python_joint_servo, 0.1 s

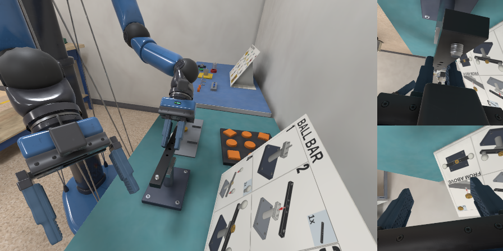R joints 25 1 105 0 -58 -2, 558 -439 200, 68 -31 -66, 41 91 -1, 94. L joints -30 29 57 43 -58 116, 563 -209 148, 13 -74 -66, 98 17 0, 24. Torso joints 831. Base. Camera 717 -539 435, -27 81 -53, 93 35 6
right.servo_j([0.441, 0.021, 1.836, 0.009, -1.007, -0.030])
right.gripper.move(0.094)
left.servo_j([-0.521, 0.510, 0.987, 0.744, -1.014, 2.018])
left.gripper.move(0.024)
torso.move(0.831)
base.move(0.000, 0.000, 0.000)

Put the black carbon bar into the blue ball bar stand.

right.servo_j([0.440, 0.020, 1.838, 0.008, -1.006, -0.029])
left.servo_j([-0.532, 0.528, 0.928, 0.759, -0.975, 1.993])
left.gripper.move(0.000)
